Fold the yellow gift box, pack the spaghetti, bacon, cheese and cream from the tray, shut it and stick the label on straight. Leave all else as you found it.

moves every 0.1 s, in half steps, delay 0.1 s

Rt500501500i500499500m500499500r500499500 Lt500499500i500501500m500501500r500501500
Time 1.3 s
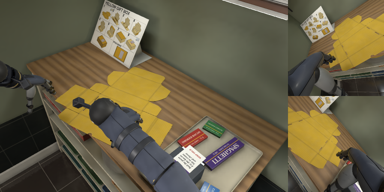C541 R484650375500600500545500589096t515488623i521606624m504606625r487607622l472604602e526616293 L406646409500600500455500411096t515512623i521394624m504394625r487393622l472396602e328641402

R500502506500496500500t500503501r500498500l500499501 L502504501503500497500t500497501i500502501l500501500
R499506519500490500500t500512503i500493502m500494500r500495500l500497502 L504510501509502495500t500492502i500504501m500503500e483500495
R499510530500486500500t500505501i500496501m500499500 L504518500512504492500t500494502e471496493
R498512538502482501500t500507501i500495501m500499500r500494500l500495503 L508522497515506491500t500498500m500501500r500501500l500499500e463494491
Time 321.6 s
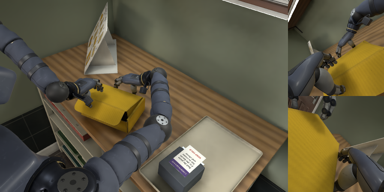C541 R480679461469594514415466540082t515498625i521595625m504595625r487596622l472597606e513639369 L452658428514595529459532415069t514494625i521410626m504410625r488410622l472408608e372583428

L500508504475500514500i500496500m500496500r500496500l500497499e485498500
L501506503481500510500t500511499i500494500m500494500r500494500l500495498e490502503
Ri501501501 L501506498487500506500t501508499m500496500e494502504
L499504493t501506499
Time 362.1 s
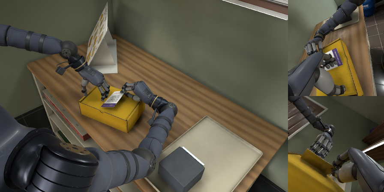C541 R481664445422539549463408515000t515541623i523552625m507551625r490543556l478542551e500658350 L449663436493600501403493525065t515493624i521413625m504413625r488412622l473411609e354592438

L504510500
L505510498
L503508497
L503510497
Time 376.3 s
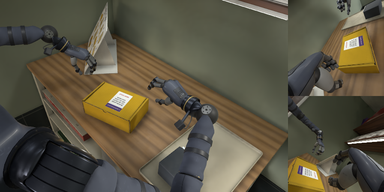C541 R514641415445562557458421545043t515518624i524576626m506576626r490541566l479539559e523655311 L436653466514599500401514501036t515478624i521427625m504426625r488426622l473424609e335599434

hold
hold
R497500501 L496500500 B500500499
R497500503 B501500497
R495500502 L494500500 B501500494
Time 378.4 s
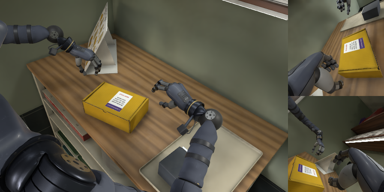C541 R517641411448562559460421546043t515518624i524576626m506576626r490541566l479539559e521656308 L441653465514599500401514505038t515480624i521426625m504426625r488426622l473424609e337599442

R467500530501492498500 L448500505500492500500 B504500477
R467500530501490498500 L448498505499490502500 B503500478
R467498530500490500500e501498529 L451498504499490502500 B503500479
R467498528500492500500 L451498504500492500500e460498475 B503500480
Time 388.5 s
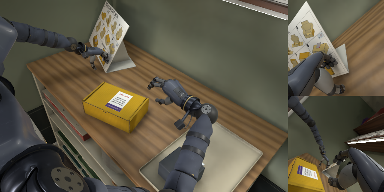C541 R513641415446562557458421545043t515518624i524576626m506576626r490541566l479539559e518654313 L444679521517598514424522439062t515492624i521414625m504414625r488414622l472412609e364597456

L508500501500498500500
hold
hold
hold
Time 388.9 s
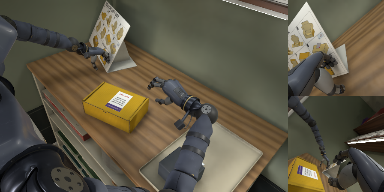C541 R513641415446562557458421545043t515518624i524576626m506576626r490541566l479539559e518654313 L445678521518597514424523439062t515492624i521414625m504414625r488414622l472412609e366596456

hold
L506500502e504504501
L509500504500498500500e510500502
Re502502501 L514500503500496500500e514498503
L514500503e514498503
L512500503500498500500e514498503
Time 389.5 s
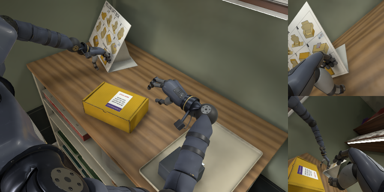C541 R513641415446562557458421545043t515518624i524576626m506576626r490541566l479539559e518654313 L447678522517597515425523437062t515492624i521414625m504414625r488414622l472412609e368596457

L510500502500498500500e514496503
L512500503500498500500e514498503
Re500498500 L512500503500498500500e512502503
L512502503e510504502
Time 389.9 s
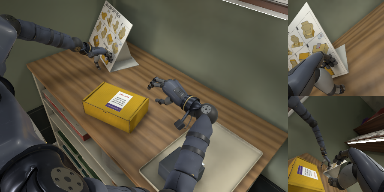C541 R513641415446562557458421545043t515518624i524576626m506576626r490541566l479539559e518654313 L449678523517597515426523436062t515492624i521414625m504414625r488414622l472412609e371596457

L512500503500498500500i500499500e509502504
L512500503500496500500e509506504
L512500503
L510502502500498500500
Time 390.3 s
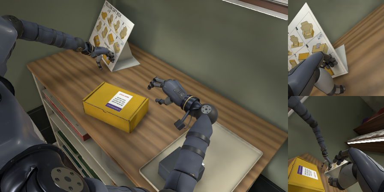C541 R513641415446562557458421545043t515518624i524576626m506576626r490541566l479539559e518654313 L452678523517597515428523435062t515492624i521414625m504414625r488414622l472412609e373596458

L512502503500498500500
L514500503
L512500503502498501500e502510501
L512500503e502514501
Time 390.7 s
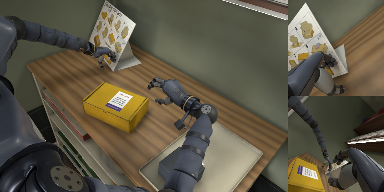C541 R513641415446562557458421545043t515518624i524576626m506576626r490541566l479539559e518653313 L454679524517597515428523434062t515492624i521414625m504414625r488414622l472412609e375597458

Re502502501 L509500504500496500500e504512500
L509500504e506508500
Re500498500 L512500503500498500500e508508501
L512502503500498500500e508510501
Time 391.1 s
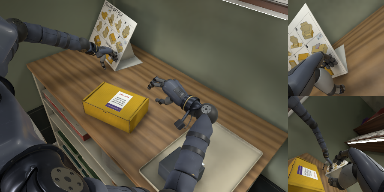C541 R513641415446562557457421545043t515518624i524576626m506576626r490541566l479539559e518654313 L457679524517597516430523432062t515492624i521414625m504414625r488414622l472412609e376600458

L512502503500498500500e508512501
L511500504500498500500
L511498504500498500500
L509500504500498500500
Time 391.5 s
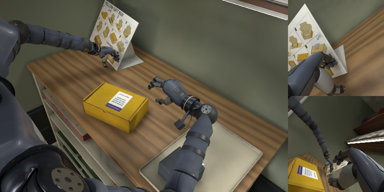C541 R513641415446562557458421545043t515518624i524576626m506576626r490541566l479539559e518654313 L459679525516597516431523431062t515492624i521414625m504414625r488414622l472412609e377602458

L509500504500498500500
L511500504500498500500
L514500503500498500500
L512500503500498500500
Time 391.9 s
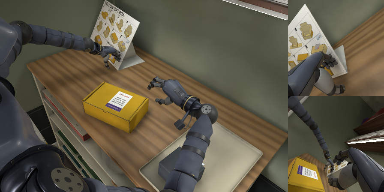C541 R513641415446562557458421545043t515518624i524576626m506576626r490541566l479539559e518654313 L461679526516597516432523430062t515492624i521415625m504414625r488414622l472412609e380602459

L509500504502496501500
L511500504
L511500504500498500500
L511502504500498500500
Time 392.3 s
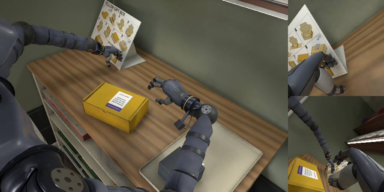C541 R513641415446562557458421545043t515518624i524576626m506576626r490541566l479539559e518654313 L464679527516597517434523429062t515492624i521415626m504414625r488414622l472412609e382603459

L511502504500498500500
L511502504500498500500i500499499
L511500504500498500500
L511500504500498500500
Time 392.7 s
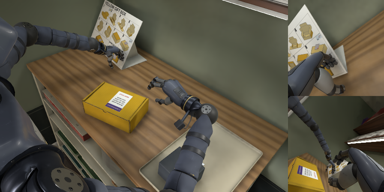C541 R513641415446562557458421545043t515518624i524576626m506576626r490541566l479539559e518654313 L466679528516597517435523428062t515492624i521415625m504414625r488414622l472412609e385603459

L511500504500496500500
L511500504
L511500504i500498501
L509500506501498498500
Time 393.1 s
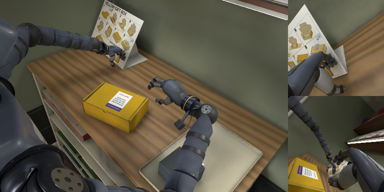C541 R513641415446562557458421545043t515518624i524576626m506576626r490541566l479539559e518654313 L468679529515597518436523427062t515492624i521415624m504414625r488414622l472412609e388604459

L509502506
L511500504500498500500
L511500504500496500500
L511500504
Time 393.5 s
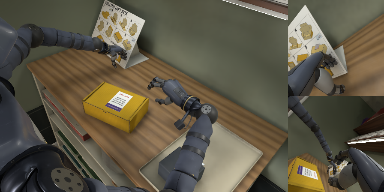C541 R513641415446562557458421545043t515518624i524576626m506576626r490541566l479539559e518654313 L470679530516597518437524426063t515492624i521414625m504414625r488414622l472412609e390605458

L510502506
L510500506500498500500
L510500506i501500500
L510500506502498501500
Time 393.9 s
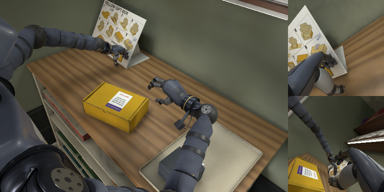C541 R513641415446562557458421545043t515518624i524576626m506576626r490541566l479539559e518654313 L473679531516597518439524425063t515492624i521414625m504414625r488414622l472412609e393606458

L510500506502496501500
L510500506i500499500
hold
hold
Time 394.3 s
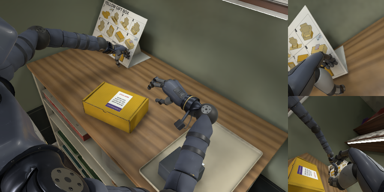C541 R513641415446562557458421545043t515518624i524576626m506576626r490541566l479539559e518654313 L475679532515597519440525424062t515492624i522415625m504414625r488414622l472412609e396607458

hold
R500498496t500499500i500501500m500501500 L495498496i499498500
R501496492498502499500t500498500i500503500m500502500 L489494489
R500494489496504499500 L483488484i499500500
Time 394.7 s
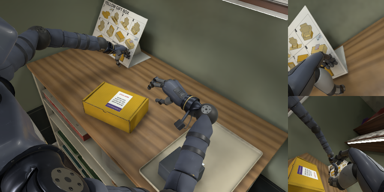C541 R513641415446562557458421545043t515518624i524576626m507576626r490541566l479539559e518654313 L475679532515597519440525424063t515492624i521414625m504414625r488414622l472412609e396606458

R499492487496504499500t500497500i500503500m500503500 L478482480i500501500
R498490484497506497500t501497500i500502500 L476480475
R500488483497506497500t501496500i500503500m500503500 L474480472t500501500i501499500m500499500r500499500l500499500
R501488481497506497500t500496500i500503500m500503500 L471478469
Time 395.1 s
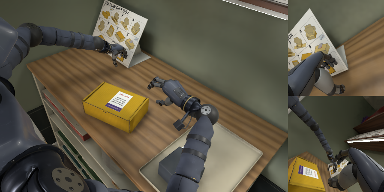C541 R513639412449564557458423548050t515515624i524579626m507579626r490541566l479539559e519655309 L470676528515597520440525424062t515492624i521414625m504414625r488414622l472412609e387604459

R502488479494508498500t500497500i500503500m500503500 L470474467497502501500t500504500i500496500m500496500r500496500l500496499
R500488478494508498500t500496500i500504500m500504500 L467468465497502503500m500496500r500496500
R501486477495508496500 L464464462497504503500t500504500i500497500m500496500r500496500
R502486475495508496500t500495500i500505500m500505500 L461462458495506502500t500506500i500495500m500495500r500494500l500495498e442474489
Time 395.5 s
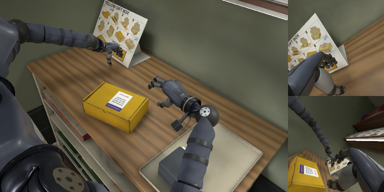C541 R514637408453567557459426553057t515511624i524583626m507583626r490541566l479539559e521654304 L464670521514597519440524424069t515495624i521411626m504411625r488411622l472409609e375600458

R500486474495508496500 L460460456494506504500t500504500i500496500r500496500l500496498e441472485
R500486474495508496500t500494500i500506500m500506500 L460458454494504504500t500508500i500492500m500492500r500492500l500493497
R500486474494508498500t500496500i500504500m500504500 L461460452494504504500t500504500i500496500m500496500r500496500l500496498
R502482475494508498500t500494500i500505500m500505500 L463458457494506504500t501509499i500495500m500491500r500492500l500493497
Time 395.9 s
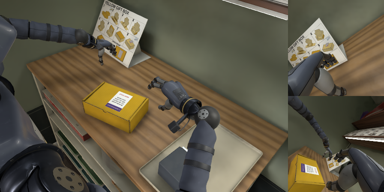C541 R514634403459571558460429559068t515505624i524588626m507589626r490541566l479539559e523653297 L455661512513598515436520425081t515501624i521405626m504405625r488405622l472406607e362596455

R500484474493508495500i500504500m500504500 L461464458494506504500t501504500i500496500m500496500r500496500l500496498
R500484474493508495500t500494500i500505500m500505500 L461464456496506505500t500509498i500491498m500491499r500491499l500492496
R500484474495508496500i500504500m500504500 L460464454496506505500t500502499i500497499m500497500r500497500l500497499
R501486477495508496500t500495500i500505500m500505500 L462462450497504503500t500509496i500491496m500490497r500490496l500494496
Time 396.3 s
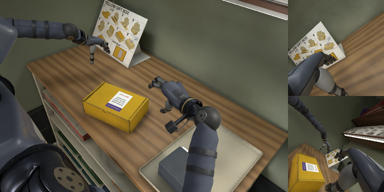C541 R514630397465575556462433564080t515499624i524595626m507594626r490541566l479539559e525650290 L446653502510599512433516428096t515510624i521397625m504397625r488397622l472398603e350595451

R501486477494508498500t500496500i500504500m500505500 L463462446497504503500t500504498i500495498m500496499r500496498l500496497
R500486478494508498500t500496500i500504500m500505500 L461464448496506505500t500511495i500486492m500488494r500489494l500490493
R502488479495508496500t500496499i500504499m500505499 L460468449494506504500t500505498i500492496m500498499r500498499l500497498
R501490481497506497500 L461468452495506502500t500507496i500489493m500491494r500491494l500491493
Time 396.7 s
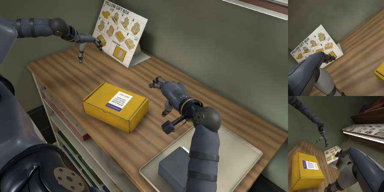C541 R515627392470578556465437569093t515493624i524601626m507601626r490541566l479539559e527648285 L438645490508599509430512430096t515517621i521390623m504388622r488388618l472391599e339597445

R500490483496506499500t500497499i500502499m499503500 L464468455497506503500t500504497i500498498m500499499r500498499l500498499
R502490486496506499500 L469470459496506505500t500508495i500492493m500491493r500492494l499494494
R501490487497504497500t500498499i500506498m500502500 L473474465t499506496i500497497m500497497r500497498l500497497
R500494489496504499500 L477478471497502503500t499509492i500489491m500489491r500492494l498492492
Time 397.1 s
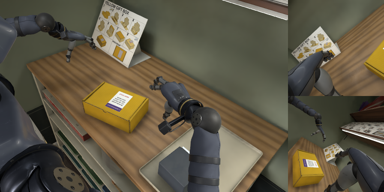C541 R515625388475580555467440573096t515489623i524600626m506605625r490541566l479539559e528645281 L430638480506600506427509433096t515525616i521382617m504382618r487381614l472385594e331600439

R500496489 L481484477t500508492i500491493m500491493r500492493l498492491
R500496494t500499500 L490490487499502502500r500492493
hold
hold
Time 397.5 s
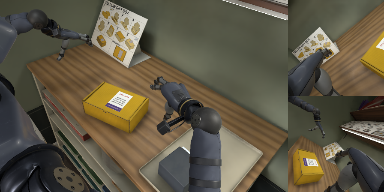C541 R515624386476581554468441574096t515488623i524603625m507606625r490541566l479539559e528644279 L426634475505600505426507434096t515535607i521371608m504370609r487371606l470377586e328601436

hold
hold
hold
hold
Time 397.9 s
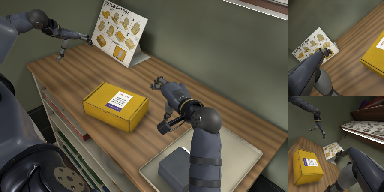C541 R515624386476581554468441574096t515488623i524603625m507606625r490541566l479539559e528644279 L426634476505600505425507434096t515536607i521370607m504370608r487369605l470377586e328601436

hold
hold
hold
R500500500
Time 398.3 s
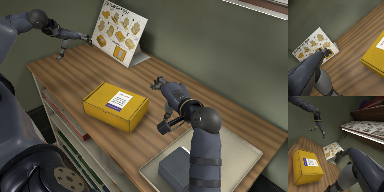C541 R515624386476581554468441574096t515488623i524603625m507606625r490541566l479539559e528644279 L426634476505600505425507434096t515536607i521370607m504370608r487369605l470377586e328601436

hold
hold
hold
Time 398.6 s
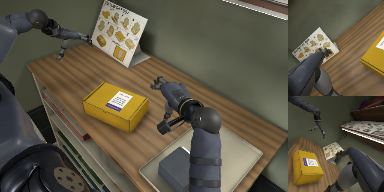C541 R515624386476581554468441574096t515488623i524604625m507606625r490541566l479539559e528644279 L426634476505600505425507434096t515536607i521370607m504370608r487369605l470377586e328601436

hold
hold
hold
hold
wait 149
done
